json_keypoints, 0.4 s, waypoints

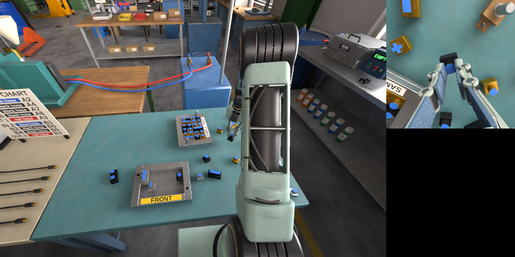R 534 -126 85, -1 0 -100, -60 -80 1, 17. Base. Camera 0 129 701, 69 -6 -72, -8 -100 0
{"arm": {"points": [535.6, -126.1, 205.4, 545.3, -111.4, 85.3, 523.1, -140.9, 85.6]}, "base": [0.0, 0.0, 0.000]}

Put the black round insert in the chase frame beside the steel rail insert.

{"arm": {"points": [520.5, -96.7, 209.4, 527.6, -85.5, 89.3, 512.0, -108.3, 89.4]}, "base": [0.0, 0.2, 0.000]}
